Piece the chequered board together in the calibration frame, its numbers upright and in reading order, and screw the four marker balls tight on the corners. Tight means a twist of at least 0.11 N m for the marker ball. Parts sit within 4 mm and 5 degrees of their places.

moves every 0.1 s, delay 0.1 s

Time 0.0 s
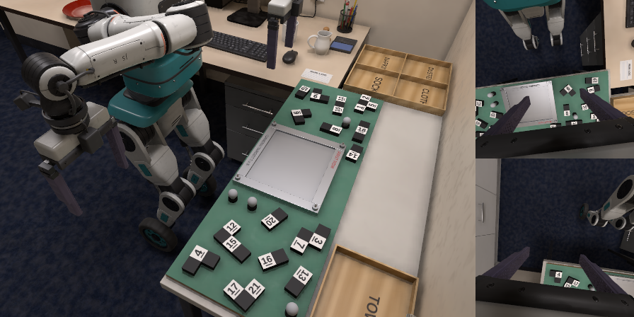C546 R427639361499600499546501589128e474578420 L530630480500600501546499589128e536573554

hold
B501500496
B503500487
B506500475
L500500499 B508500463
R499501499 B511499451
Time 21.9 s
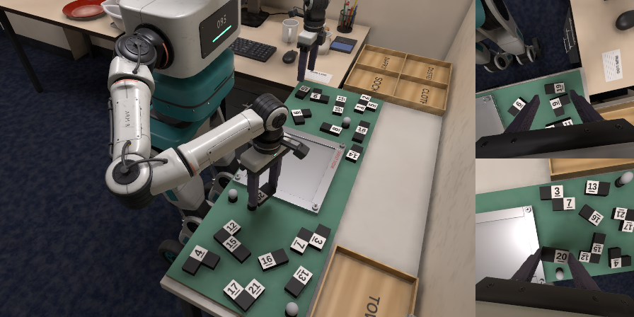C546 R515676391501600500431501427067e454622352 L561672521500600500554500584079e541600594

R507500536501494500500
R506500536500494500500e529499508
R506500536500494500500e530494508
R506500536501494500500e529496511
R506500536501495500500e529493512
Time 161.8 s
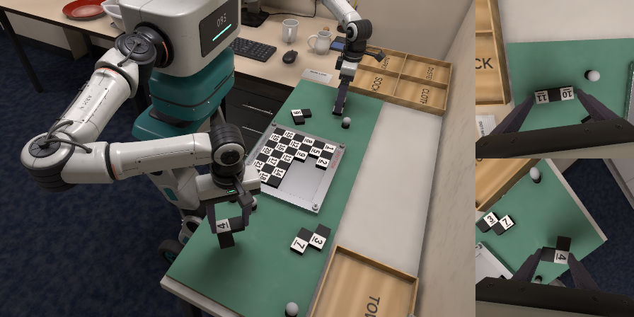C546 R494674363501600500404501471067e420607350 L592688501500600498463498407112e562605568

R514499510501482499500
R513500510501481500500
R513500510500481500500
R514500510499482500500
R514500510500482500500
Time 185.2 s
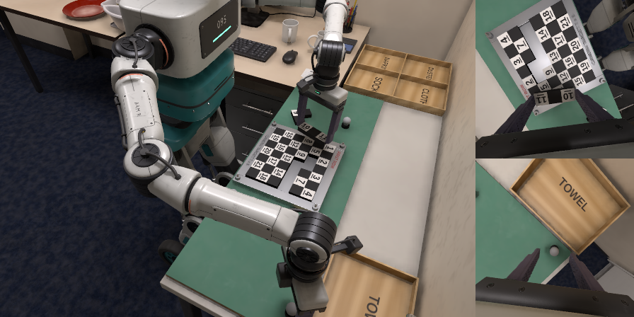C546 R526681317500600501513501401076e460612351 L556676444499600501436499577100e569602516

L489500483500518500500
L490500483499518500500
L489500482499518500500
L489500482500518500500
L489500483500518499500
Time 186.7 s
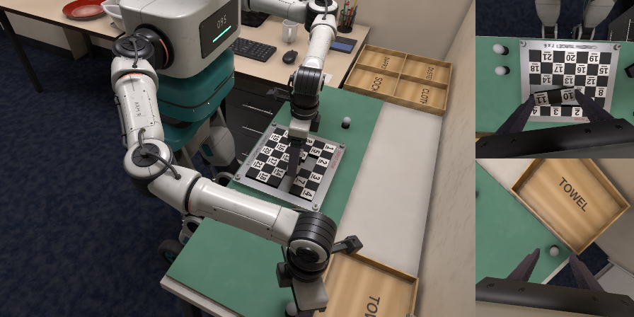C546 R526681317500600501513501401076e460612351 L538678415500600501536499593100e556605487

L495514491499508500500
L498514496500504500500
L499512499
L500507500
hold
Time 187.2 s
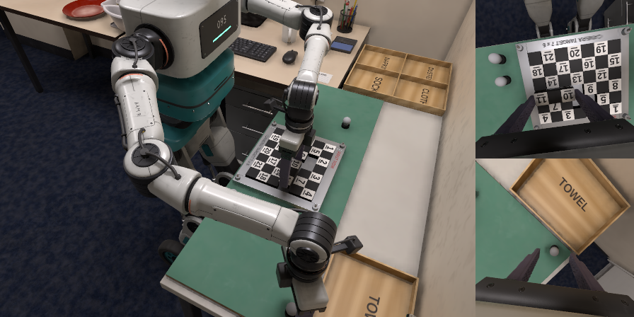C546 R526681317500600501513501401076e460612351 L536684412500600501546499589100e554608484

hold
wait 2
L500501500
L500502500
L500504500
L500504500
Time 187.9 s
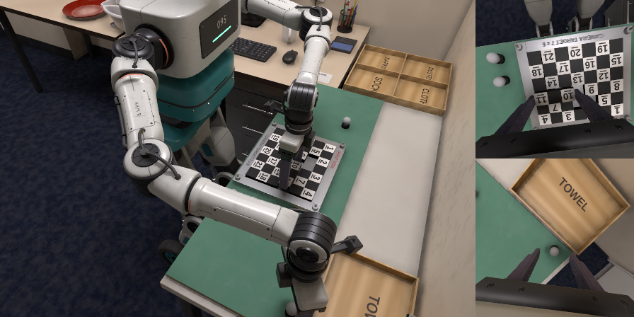C546 R526681317500600501513501401076e460612351 L536685412500600501546499589100e554608484

L500504500
L499505499
L499505499
L500504499
L500503499
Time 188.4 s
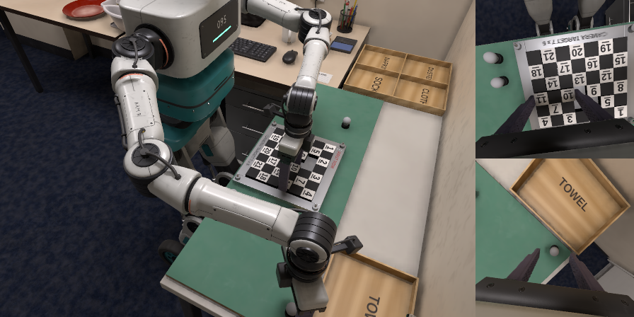C546 R526681317500600501513501401076e460612351 L536688411500600501546499589100e553610484

L499502499
hold
L499500499
hold
L500501500
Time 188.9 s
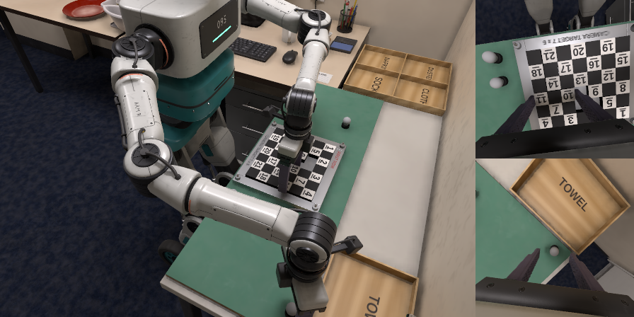C546 R526681317500600501513501401076e460612351 L536689411500600501546499589100e553610483

hold
L500500500
hold
hold
L500500500500500500514
L500500500500500500508
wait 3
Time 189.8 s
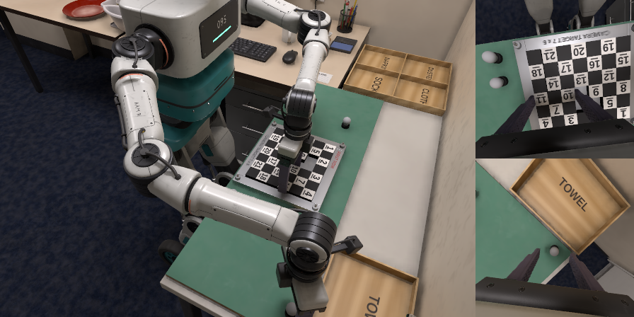C546 R526681317500600501513501401076e460612351 L536689411500600501546499589114e553610483

hold
hold
hold
L500495500
L500486500
L502479507500499500500
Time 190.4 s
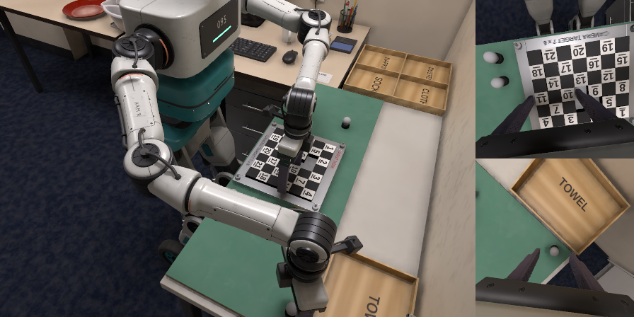C546 R526681317500600501513501401076e460612351 L536686411500600501546499589108e553609483

L505477520500496500500
L505482521500495500500
L502492511
L500498502
hold
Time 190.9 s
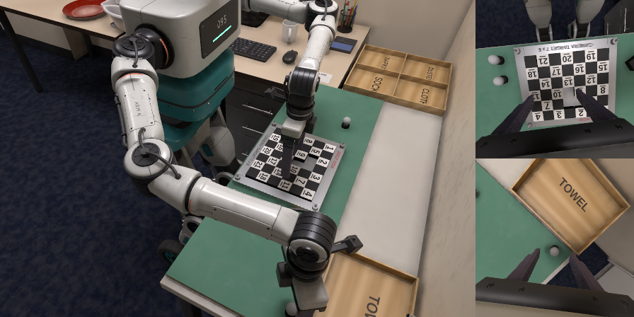C546 R526681317500600501513501401076e460612351 L537679418500600501542499591108e558605490

hold
L504498518500495500469
L507495535500491500500
L510496541500490500500
L509498541500491500500
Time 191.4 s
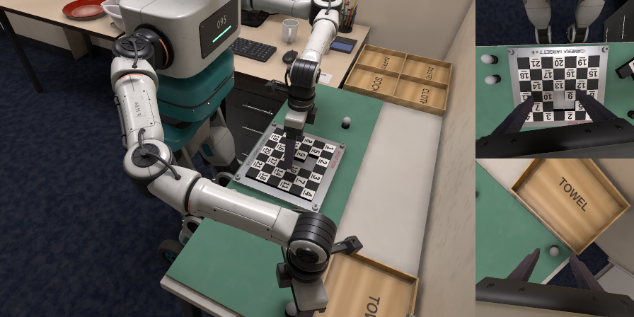C546 R526681317500600501513501401076e460612351 L540677429501600500532500595098e564603501

L509500542501491500500
L510500542501490501500
L510500543501490501500
L509501543501490500500
L509501543501490500500
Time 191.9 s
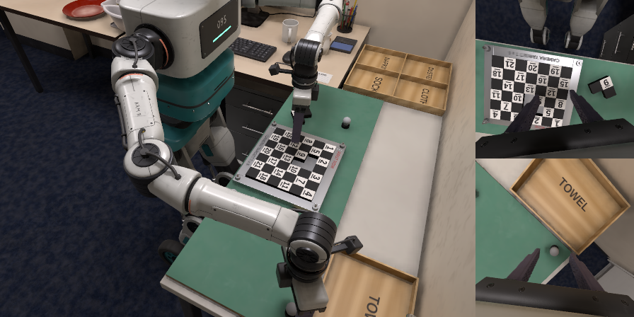C546 R526681317500600501513501401076e460612351 L544677450500600500516500599077e570603519

L509501543501490501500
L509501542501490501500e500496542
L509502541501490500500
L509504540501491500500
L508508538501491500500
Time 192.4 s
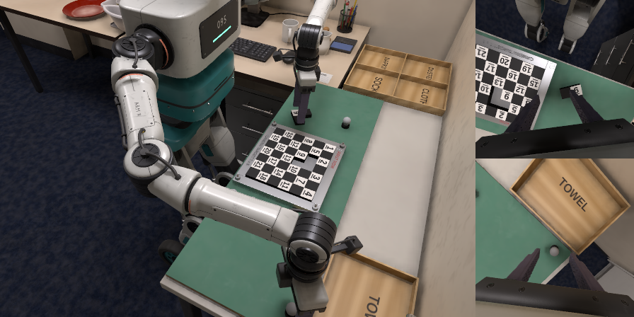C546 R526681317500600501513501401076e460612351 L550678476500600500495500600077e570602548

L506515528501493500500
L503520515
L501519506501499500500
L501514501
L500507500500500500500
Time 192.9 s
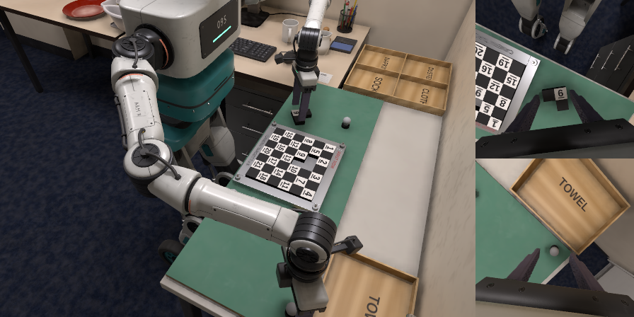C546 R526681317500600501513501401076e460612351 L551686484500600501488499599077e567606556

L500502500
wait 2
L500501500
L501504500
L501506500
L501506500
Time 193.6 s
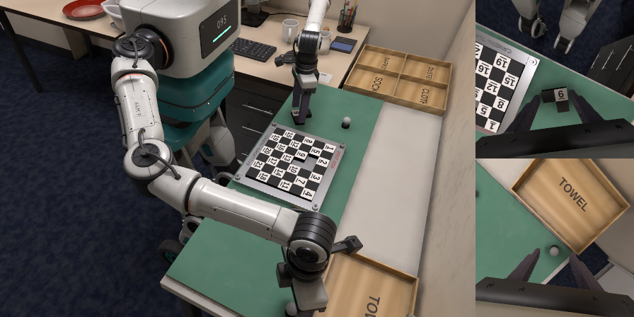C546 R526681317500600501513501401076e460612351 L551688484500600501489499599077e567607556

L500505500
L500504500
L500503500
hold
hold
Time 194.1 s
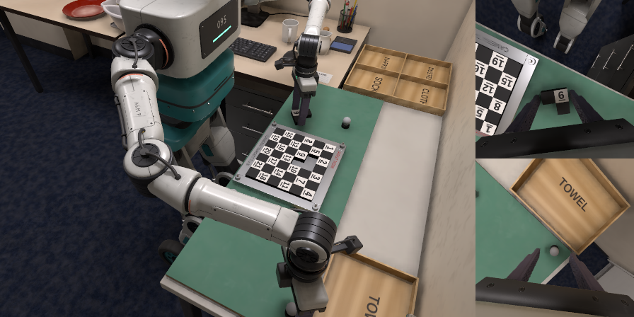C546 R526681317500600501513501401076e460612351 L552691484500600501489499599077e567608556

L501500499500499500484
hold
L500500500
hold
hold
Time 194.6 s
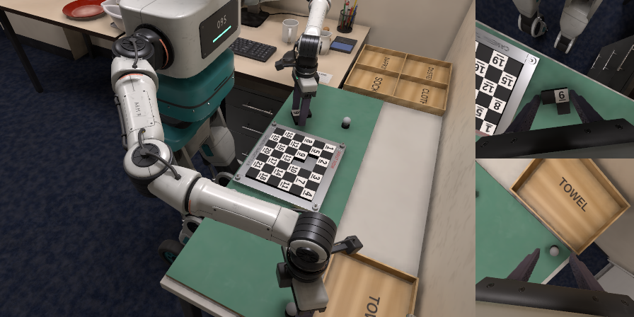C546 R526681317500600501513501401076e460612351 L552691484500600501488499599067e567608556

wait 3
L500499500
L500493500
L500485500
L500477497500497500500
L500473493500492500500e502486495
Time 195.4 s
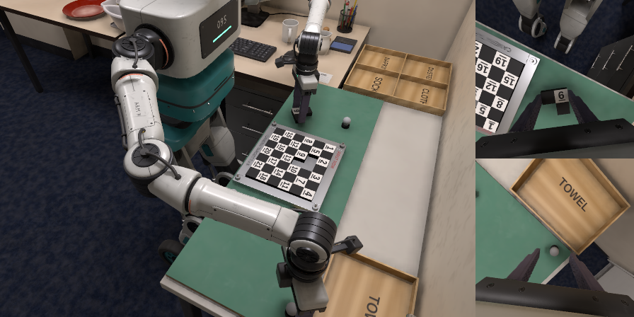C546 R526681317500600501513501401076e460612351 L552687484500600501487499599066e567606556

L500478489500487500500e504487490
L500487487500483500500
L500492485500482500500
L501493484500482500500
L500496486500482500500
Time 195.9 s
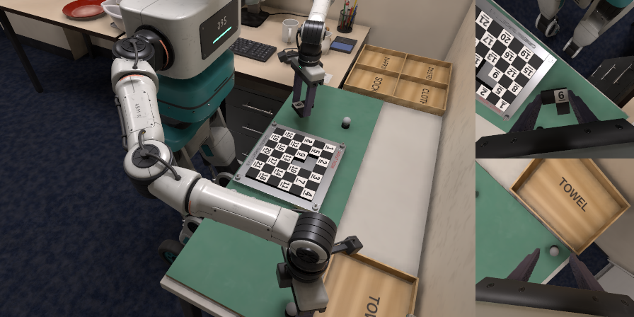C546 R526680317500600501513501401076e460612351 L552677477500600501460499591066e570602548

L500497486499482500500
L500498486499482500500
L500499486500482500500
L501500485500482500500
L501500485499482500500
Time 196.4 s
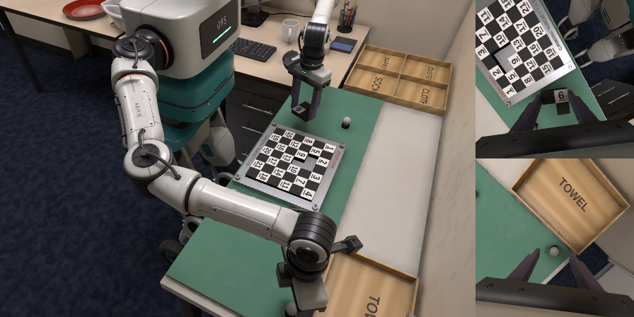C546 R526681317500600501513501401076e460612351 L552676469499600501430499572066e571602541

L500500486499482500500
L500500485500482500500
L500499485500482500500
L500499486500482499500
L500500486500482499500
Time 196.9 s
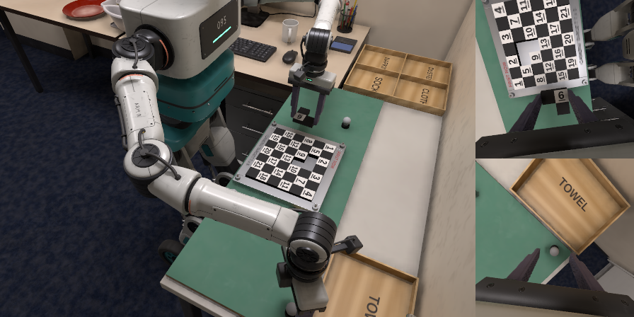C546 R526681317500600501513501401076e460612351 L552676461499600500410499543066e571603533

L501500486499482500500
L501500486499482500500
L500500486500482500500
L500500485500482500500
L500500485500482500500
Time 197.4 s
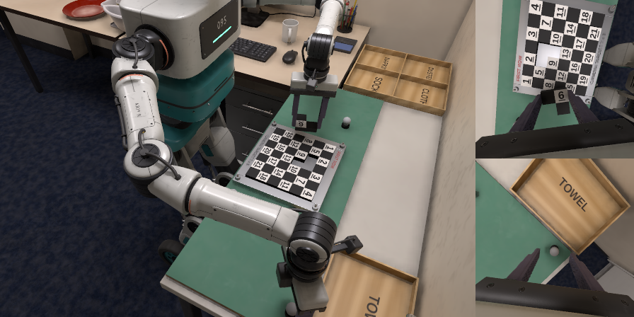C546 R526681317500600501513501401076e460612351 L553676453499600500400499509066e571604525

L500500486500482500500e498498486
L500500486499482500500e498497487
L500500485499482500500
R500500500 L500500485500482500500
L501499485500482500500
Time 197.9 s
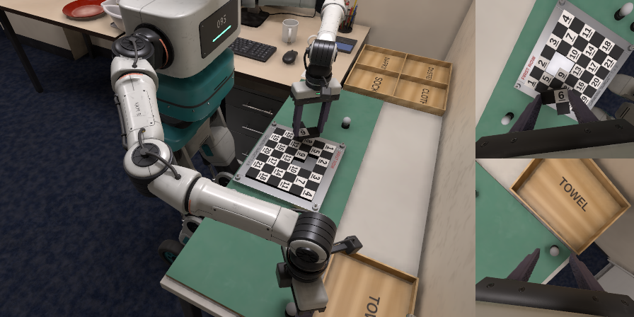C546 R526681317500600501513501401076e460612351 L553676445499600499403499474066e570603517

L500500486500482500500
L500500486500482499500
L500501485500482499500
L500501485499482500500
L500501486499482500500
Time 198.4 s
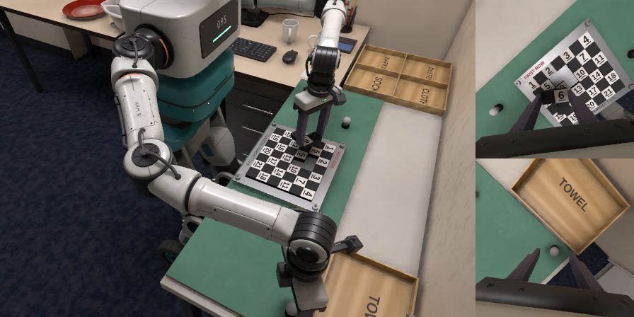C546 R526680317500600501513501401076e460612351 L553676438500600500416500445066e568604511

L501501486500482500500
L500501485500483500500
L500502485499482500500
L501504486499482500500
L501509489500486500500
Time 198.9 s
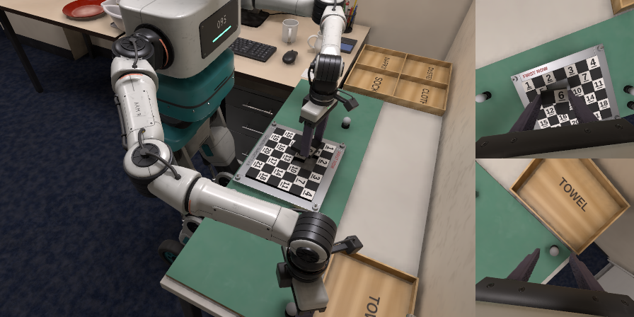C546 R526681317500600501513501401076e460612351 L553677430500600499440499420066e565605504

L501515492500491499500
L500516496500495499500
L500513499
L500507500
hold
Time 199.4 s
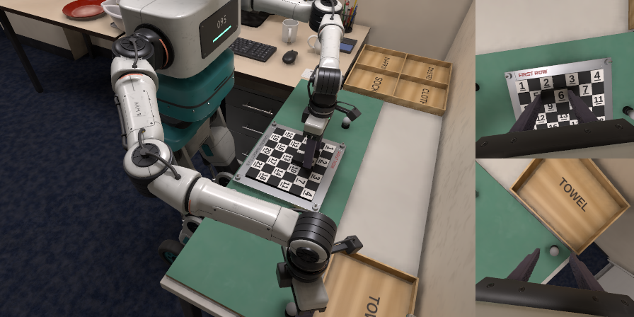C546 R526681317500600501513501401076e460612351 L553684426500600499454500411066e564608500

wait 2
L499500500
L499501500
hold
L499501501
hold
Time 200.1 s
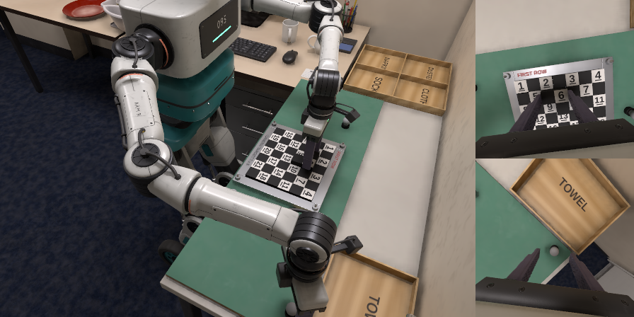C546 R526681317500600501513501401076e460612351 L553685426501600499454500411066e564609500

hold
L501500500500500501500
hold
hold
hold
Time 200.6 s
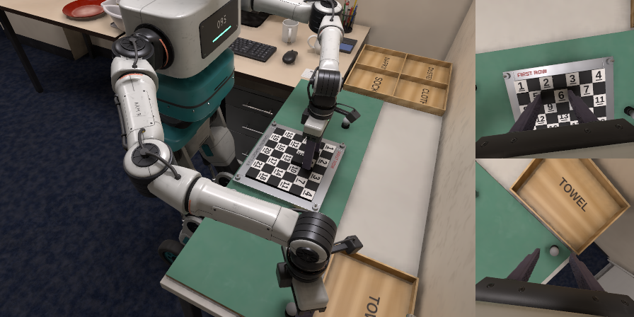C546 R526681317500600501513501401076e460612351 L553685426500600499454499411066e564609500

hold
L500500499
hold
L500501500
L500503500
L500504500
L500504500
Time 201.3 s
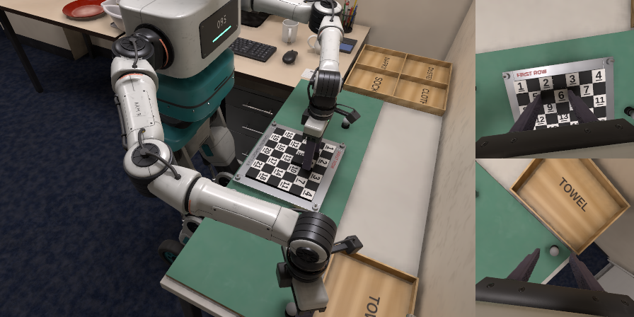C546 R526681317500600501513501401076e460612351 L553686426500600499454499411066e564609500

L500503500
L500502500
L500502500
hold
hold
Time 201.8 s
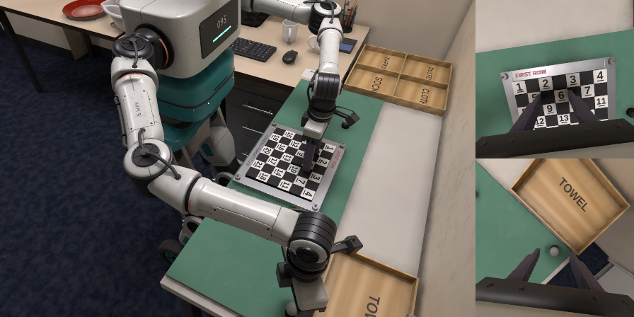C546 R526681317500600501513501401076e460612351 L553687426500600499454499411066e563610500

hold
L500500500500500500514
L500500500500500500507
hold
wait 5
L500496500
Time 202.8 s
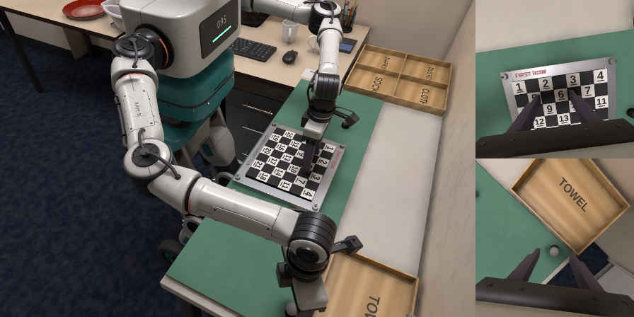C546 R526681317500600501513501401076e460612351 L553688426500600499454499411073e563610500

L500487500
L503479504500502500500
L510474513500507500500
L514477517500509500500
L508488510
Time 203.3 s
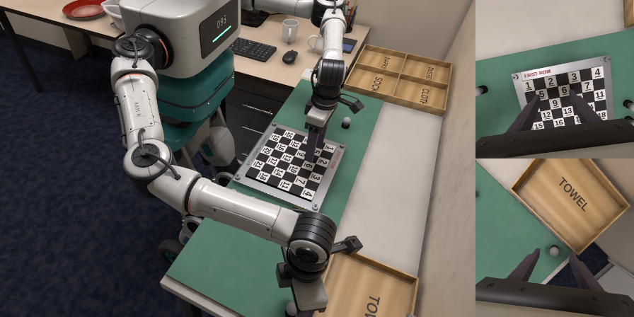C546 R526681317500600501513501401076e460612351 L556678430500600499448499415073e565606503

hold
L500500499
hold
L505499506500503500467
L515497519500510500500
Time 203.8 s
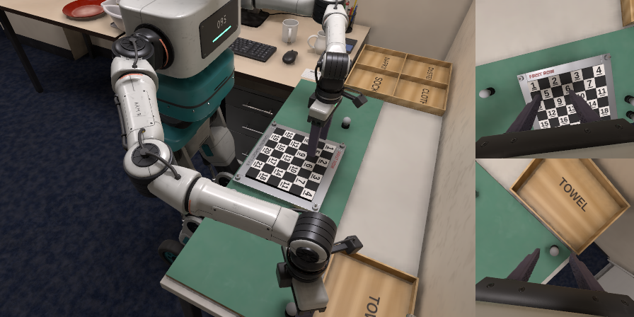C546 R526681317500600501513501401076e460612351 L558676432500600499444499417073e567604507

L524496530500516500500
L527498534500518500500
L528500534500518500500
L528500533501518500500
L528500534501518500500
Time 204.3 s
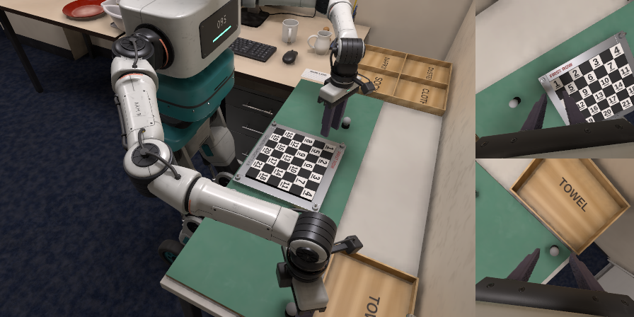C546 R526681317500600501513501401076e460612351 L571675448500600499423499437040e570603522

L528500534500519500500
L528501533500519500500
L528502533501518500500
L526504531501516500500
L521508526500514500500
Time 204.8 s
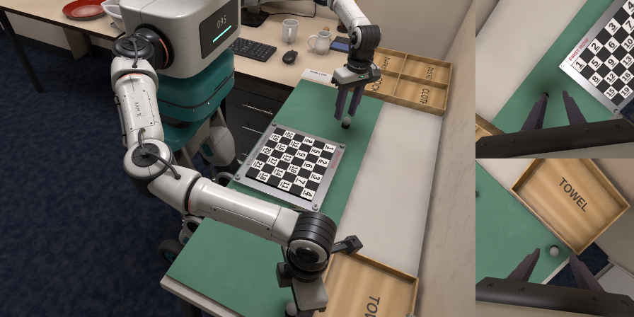C546 R526681317500600501513501401076e460612351 L587676468499600499405499470040e571604541

L514511518500510500500
L507512509
L502511502
Le500499499
hold
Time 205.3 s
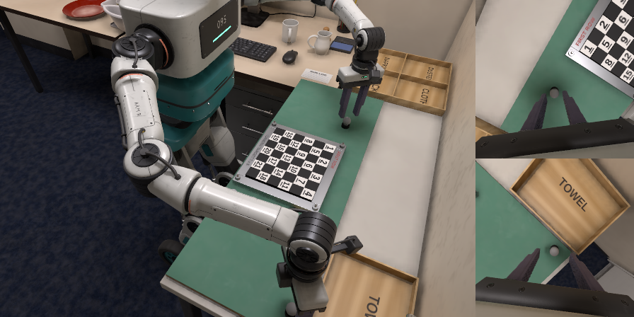C546 R526681317500600501513501401076e460612351 L591681473499600499402499479040e570606545

L500500499500500499500
hold
hold
L500500500
L500503500
L500505500
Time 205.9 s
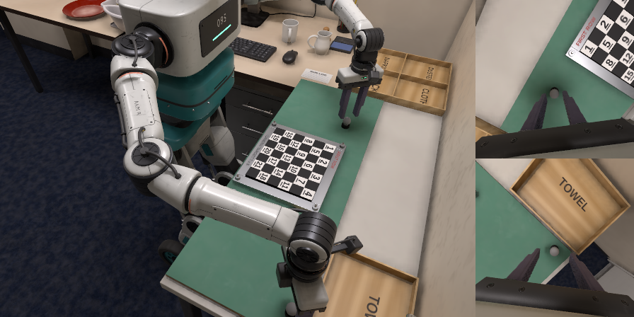C546 R526681317500600501513501401076e460611352 L591681473500600499402500479040e570605545

L501506500
L501505500
L500505501
L500506501
L501506500
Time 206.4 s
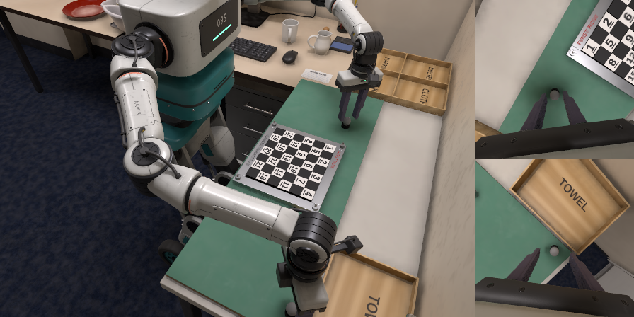C546 R526681317500600501513501401076e460611352 L591684473500600499402500479040e570606545

L501506500
L500505500
L500505500
L500505499
L500506500
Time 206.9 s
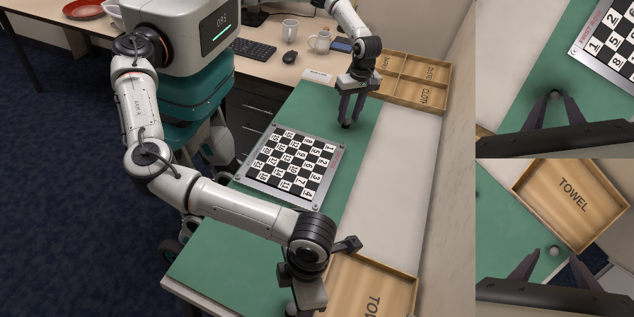C546 R526680317500600501513501401076e460611352 L592688473500600499402500479040e570608544

L500506500
L500506500
L500505500
L500505501
L500505500
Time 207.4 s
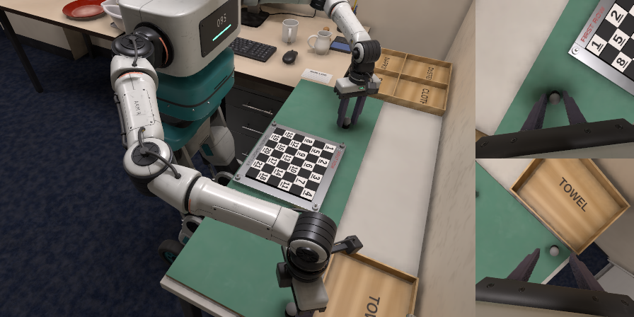C546 R526681317500600501513501401076e460611352 L592691473500600499402500479040e570609544

L500504500
L500503500
hold
hold
L500500500500500500480
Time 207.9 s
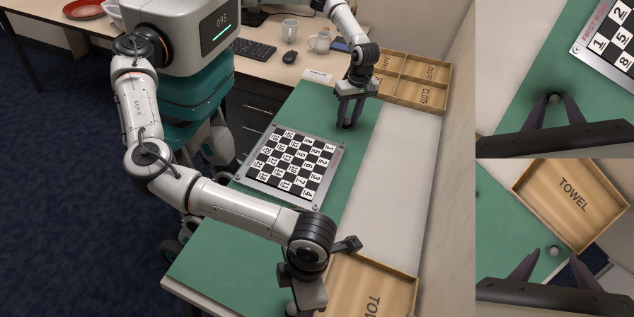C546 R526681317500600501513501401076e460611352 L592692473500600499402500479040e570610544

hold
hold
hold
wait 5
L500495500
L500489500
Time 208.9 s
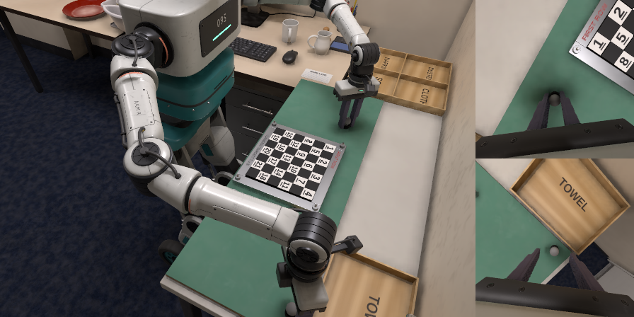C546 R526681317500600501513501401076e460611352 L592692473500600499402500479026e570610544

L500481499
L499475497500501500500
L496475490500504500500
L494480482500507500500
L492488476501508501500
